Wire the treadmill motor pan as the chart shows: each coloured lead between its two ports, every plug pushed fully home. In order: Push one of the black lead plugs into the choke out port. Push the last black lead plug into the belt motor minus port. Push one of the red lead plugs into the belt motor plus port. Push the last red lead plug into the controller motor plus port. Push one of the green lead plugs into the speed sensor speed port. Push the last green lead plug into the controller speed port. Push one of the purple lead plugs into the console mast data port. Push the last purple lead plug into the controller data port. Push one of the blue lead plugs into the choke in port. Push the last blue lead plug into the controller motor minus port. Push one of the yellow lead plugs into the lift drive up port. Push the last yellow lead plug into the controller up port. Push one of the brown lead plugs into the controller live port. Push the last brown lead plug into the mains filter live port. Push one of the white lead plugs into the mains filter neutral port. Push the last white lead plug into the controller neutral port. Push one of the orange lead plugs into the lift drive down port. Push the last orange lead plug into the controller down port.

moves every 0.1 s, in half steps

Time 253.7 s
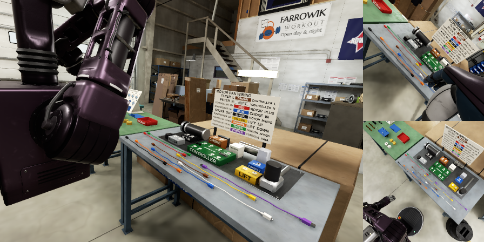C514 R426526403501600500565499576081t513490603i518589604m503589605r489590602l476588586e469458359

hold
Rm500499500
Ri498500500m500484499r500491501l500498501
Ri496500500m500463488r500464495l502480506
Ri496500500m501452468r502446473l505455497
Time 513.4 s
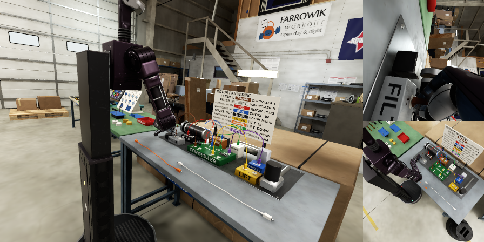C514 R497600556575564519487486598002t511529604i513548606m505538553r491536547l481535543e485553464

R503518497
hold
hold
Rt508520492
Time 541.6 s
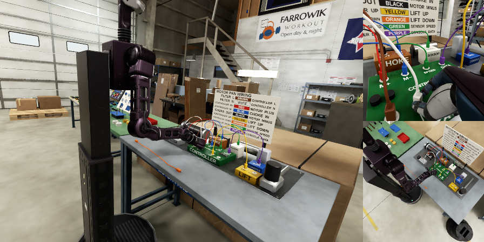C514 R538601505515576563599491488000t516531604i515550605m506538553r491536547l482535543e458556438

hold
hold
R497512505499500511500t499510497i501488496
R499506503499500517500t500500499i500500501
R497496490500500515500t500498500i500502500
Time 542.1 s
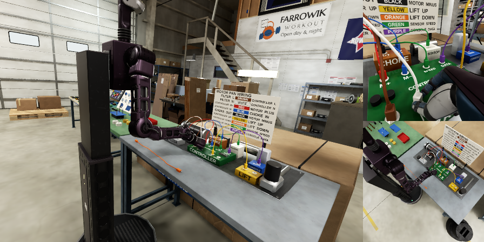C514 R538601505511576564599496488002t516531604i514551606m506538553r491536547l482535543e460556437

R494482473499498509500t500496500i500503500
R489462451495498504500t499492500i500506499m500499502r500500501l500500501
R486448442490494501500t498492501i499506500m500499506r500499504l500498504
R484452450481490500500t497494501i498504500m500498506r500499503l500499503
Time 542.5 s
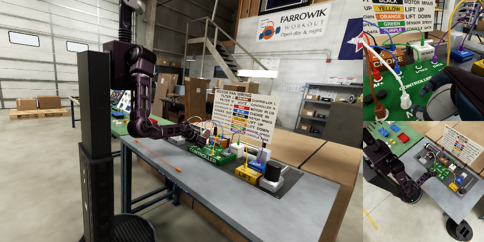C514 R536595497507579561599499490011t516524604i514557605m506537555r491535548l481535544e460552427

R487464466471484501500m500499506r500499505l501498505
R488472474465482501500t498498500m500500504r500500503
R486474475463480501500t499499500m500500502
R481478472462480499500m500500502r500500502e539470463
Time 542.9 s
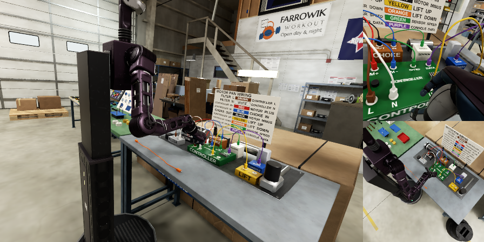C514 R533588489500591542600499502014t513520605i513559605m506536561r491535553l482533549e466547418

R476482472464480499500m500501501l500500501
R472486471463482497500l500500501
R468490472463482497500r500500501
R467494475465480494500
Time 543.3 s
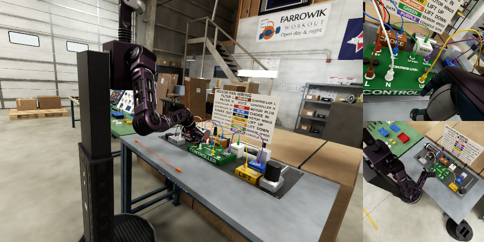C514 R528586482498598518599499515015t513520605i513559605m506537562r491534555l482533550e470542412

R465498475464480492500r500499501
R464502473464482492500
R465506475464482492500
R466508477465480490500
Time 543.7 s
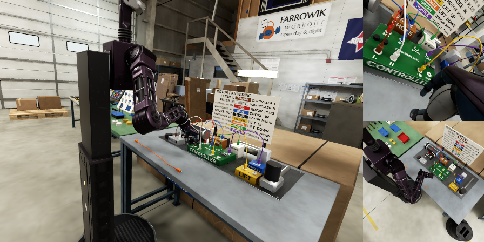C514 R521586476503600493596499529015t513520605i513559605m506537562r491534556l482533550e471540409

R466508477465480488500
R465510475467482487500e474504496
R465512475466482485500e448512502
R463512474466482485500e430516505
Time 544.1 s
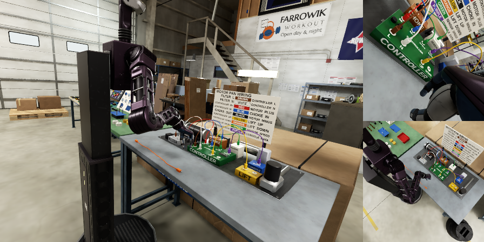C514 R515587470514595471591499541015t513520605i513559605m506537562r491534556l482533550e465541409

R461512475467482483500e424512505
R461512475467482483500e420506504
R463510474469482482500e416500505
R465510475469482480500e414494506
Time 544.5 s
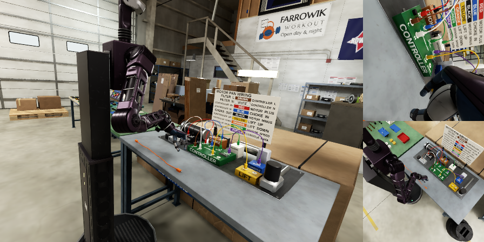C514 R507589463530583454585499553015t513520605i513559605m506537562r491534556l482533550e449542410

R464510473470480478500e416488505
R463512474470480478500e434482497
R465512475473482479500
R479506486483488486500
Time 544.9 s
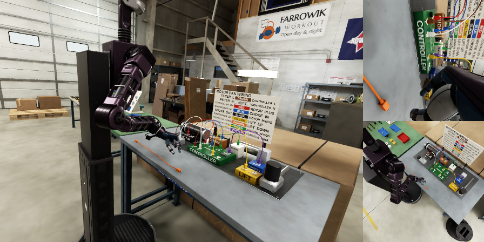C514 R501591457548567443577500564015t513520605i513559605m506537562r491534556l482533550e436539409

R492502496494496494500
R501500502497500499500
hold
hold
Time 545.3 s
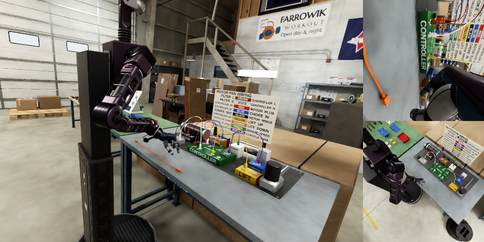C514 R500591457551564442576500566015t513520605i513559605m506537562r491534556l482533550e435538409

R506524494500498500500
R516550483500494500500
R522568476500492500500
R523570478501490502500
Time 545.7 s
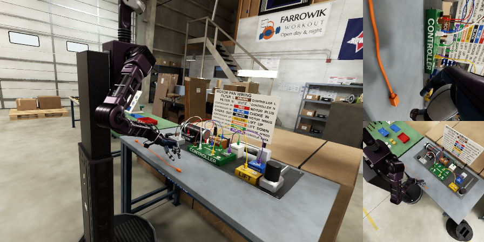C514 R502599453553563443573500568015t513520605i513559605m506537562r491534556l482533550e438539408

R518560484
R513546488501496502500
R509532495
R504522499
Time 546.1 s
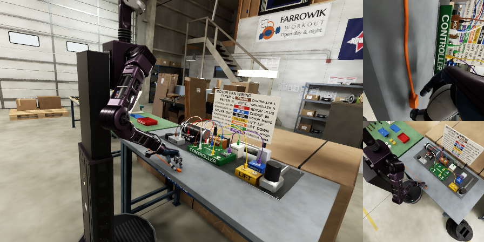C514 R505609451554564446571500571015t513520605i513559605m506537562r491534556l482533550e441540409

R500514500500500500500
hold
hold
hold
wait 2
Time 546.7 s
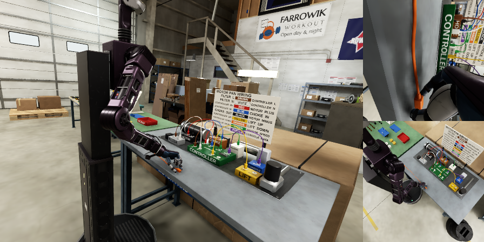C514 R505611450554564446571500571015t513520605i513559605m506537562r491534556l482533550e441541410

R503500503
hold
hold
hold
Rt500506500i500495500
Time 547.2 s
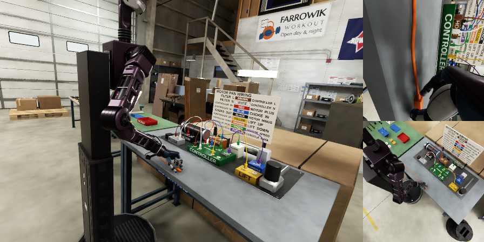C514 R506611450554564446571500571015t513520605i513558605m506537562r491534556l482533550e441541410

hold
Ri501494500
Rt500505500i501494500
Rt500505500i501494500
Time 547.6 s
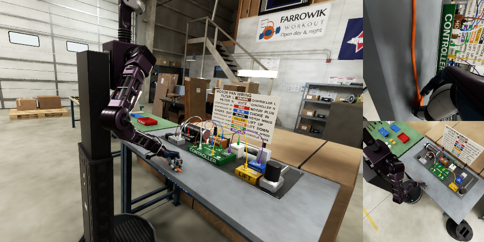C514 R506611450554564446571500571005t513527605i513551606m506537562r491534556l482533550e441541410

Ri500494500
Rt500502499i500498499
Rt500507497i501493497r500500499
Rt501513495i502488495m500500497r500500497l501500498
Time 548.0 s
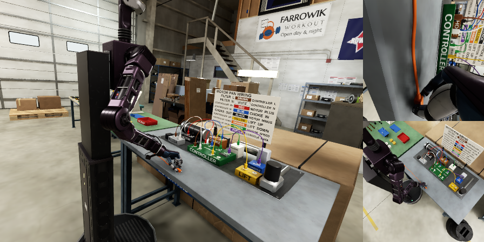C514 R506611450554564446571500571003t513528604i513550605m506537562r491534555l482533550e441541410

Rt501515495i502486495
hold
Rm500500497r500500498l501500498
Rr500500498
Rm500500497r500500498l500500498
hold
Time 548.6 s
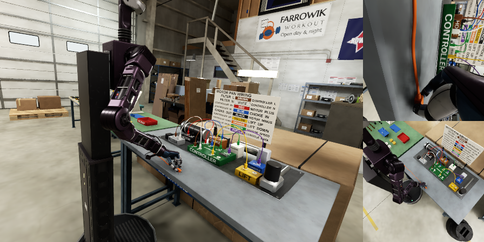C514 R506611450554564446571500571002t513529604i513549605m506537557r492533551l482533546e441541410

Rm500500498r500500498l500500498
hold
Rm500500498r500501498l500501498
hold
R499496504
R501476504501502502500m500501498r500501499l500501499
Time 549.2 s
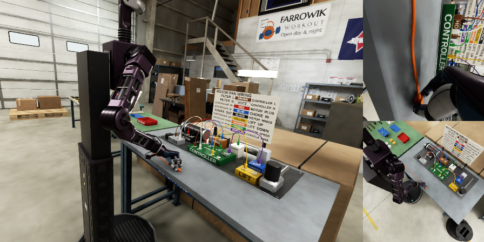C514 R506611451554564446571500570002t513529604i513549605m506537554r492534549l482534544e441541410

R505456503503504503500e507482477
R515448500511510509500
R522452497518518517500
R530458497523522520500t502513496r500501499
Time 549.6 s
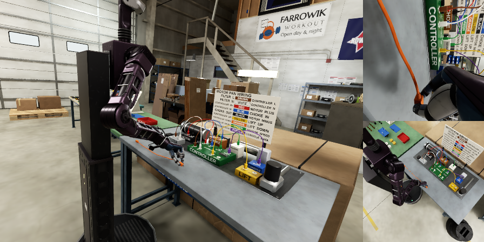C514 R509601450544573448577500564003t513529604i513549605m506538552r492535548l482535543e444537405

R535464497525522519500
R541470496524522518500
R542472495524522516500
R546476494526522515500
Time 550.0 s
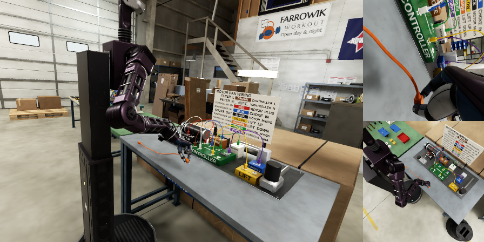C514 R516596449526586456586499551003t513529604i513549605m506538552r492536547l482535543e450535402

R548478493528522514500
R548480493528522514500
R546482492527522513500
R545482490529522512500
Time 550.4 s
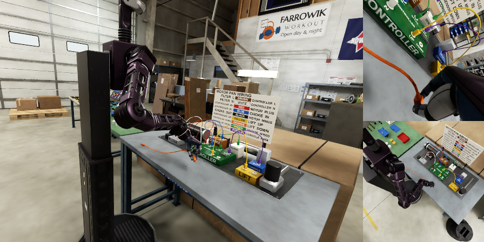C514 R525592447512595472593499537003t513529604i513549605m506538552r492536547l482535543e458533400

R545480490528522510500
R545480490530522509500
R543482489528520508500e527480487
R527490494518512505500
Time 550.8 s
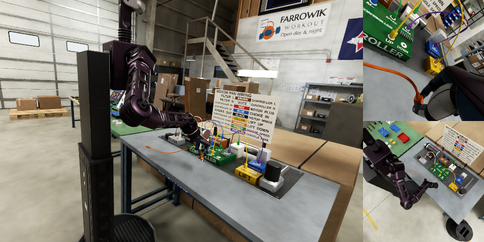C514 R534589445503599490597499523003t513529604i513549605m506538552r492536547l482535543e463529397

hold
hold
hold
hold
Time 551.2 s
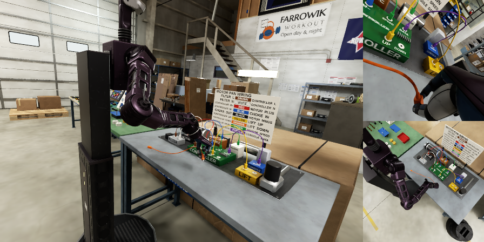C514 R534589445503600491597499523003t513529604i513549605m506538552r492536547l482535543e464528397

R501500502
B500497500
B501488500
B502475501
B503463501
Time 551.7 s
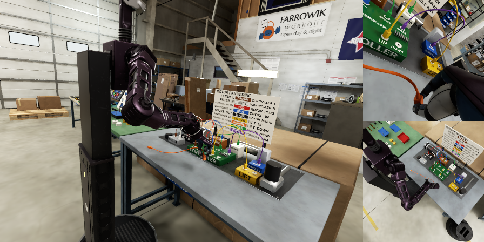C514 R537588442503600491597499523003t513529604i513549605m506538552r492536547l482535543e468528393

B503455501
B503452501
B503452502
B503457501
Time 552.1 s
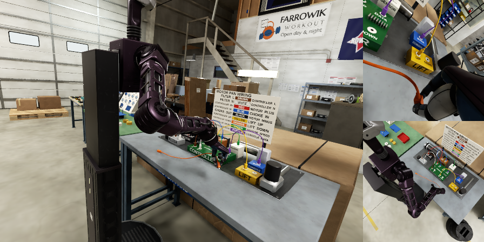C514 R552589427503600491597499523003t513529604i513549605m506538552r492536547l482535543e481528379

B502466501
B502477501
B501489500
hold
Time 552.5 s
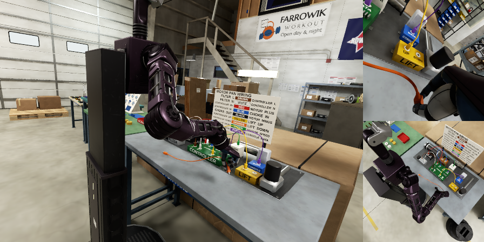C514 R559589420503600492597499523003t513529604i513549605m506538552r492536547l482535543e489529372

hold
hold
hold
hold
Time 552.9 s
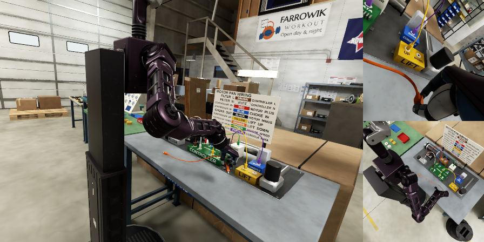C514 R558589420503600491597499523003t513529604i513549605m506538552r492536547l482535543e489528372

hold
hold
hold
hold
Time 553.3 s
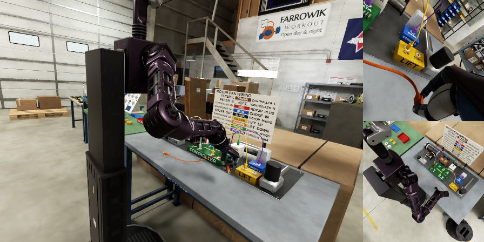C514 R558589420503600491597499523003t513529604i513549605m506538552r492536547l482535543e489528372

hold
hold
hold
hold
hold
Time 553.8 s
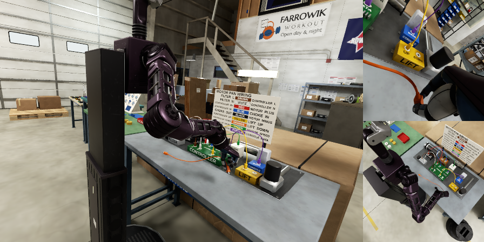C514 R558589420503600491597499523003t513529604i513549605m506538552r492536547l482535543e489528372

R514498506509512501500
R528496510518526503500
R535494512522532504500
R535492512521532502500
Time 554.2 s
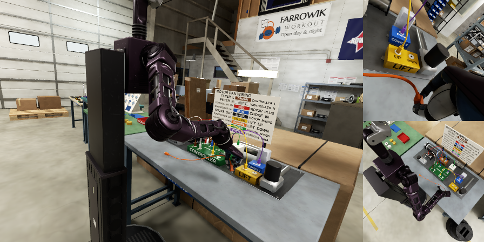C514 R564588422501600503600499507003t513529604i513549605m506538552r492536547l482535543e489532375

R535494512521532502500
R533496513523532499500
R533496513522532497500
R533494513522532495500
